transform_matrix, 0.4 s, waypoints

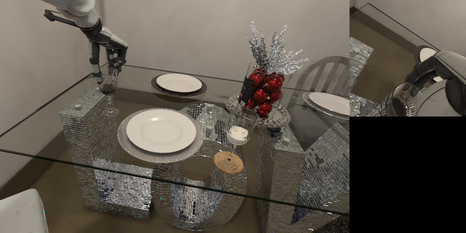R 496 424 947, 0 0 -100, 82 58 0, 66, tips 21 19 177, 33 107 178, 9 106 178, -14 60 80, -31 59 72. Camera 260 -301 1251, 53 64 -55, 80 -59 9
matrix: -0.576 0.818 -0.003 0.496 0.818 0.576 -0.004 0.424 -0.002 -0.005 -1.000 0.947; gripper: 0.066; thumb: 0.021 0.019 0.177; index: 0.033 0.107 0.178; middle: 0.009 0.106 0.178; ring: -0.014 0.060 0.080; little: -0.031 0.059 0.072

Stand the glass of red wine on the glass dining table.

matrix: -0.575 0.818 -0.002 0.496 0.818 0.575 -0.003 0.424 -0.001 -0.004 -1.000 0.945; gripper: 0.052; thumb: 0.022 0.038 0.175; index: 0.033 0.098 0.177; middle: 0.009 0.096 0.176
